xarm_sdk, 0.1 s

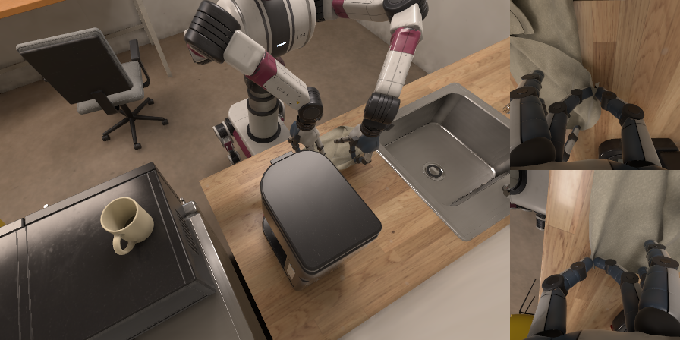R 472 -78 947, 1 0 -100, 91 42 0, 0, tips 0 -12 144, 23 78 145, 0 5 146, -23 78 145. L 600 58 973, 0 0 -100, 100 -9 0, 0, tips 0 8 145, 23 -80 144, 0 -9 147, -23 -88 141. Camera 886 -437 1723, -47 20 -86, 46 88 -5
right.set_servo_cartesian([471.8, -77.9, 947.4, 179.8, 0.3, 114.9])
right.set_gripper_position(0)
right.move_thumb(0.0, -11.8, 144.5)
right.move_index(23.0, 78.0, 145.3)
right.move_middle(0.0, 5.1, 146.2)
right.move_ring(-23.0, 77.6, 145.2)
left.set_servo_cartesian([599.7, 57.7, 973.2, 179.9, -0.1, 84.7])
left.set_gripper_position(0)
left.move_thumb(0.0, 8.2, 145.1)
left.move_index(23.0, -80.4, 143.9)
left.move_middle(0.0, -8.8, 146.6)
left.move_ring(-23.0, -87.8, 140.9)

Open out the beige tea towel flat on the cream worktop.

right.set_servo_cartesian([471.8, -78.2, 947.1, 179.8, 0.3, 114.9])
right.move_thumb(0.0, 3.6, 136.9)
right.move_index(23.0, 78.5, 145.0)
right.move_middle(0.0, -19.0, 132.7)
right.move_ring(-23.0, 77.4, 145.3)
left.set_servo_cartesian([599.8, 57.7, 972.8, 179.9, -0.1, 84.7])
left.move_thumb(0.0, -8.9, 136.9)
left.move_index(23.0, -77.7, 145.4)
left.move_middle(0.0, 16.3, 133.6)
left.move_ring(-23.0, -89.4, 140.1)
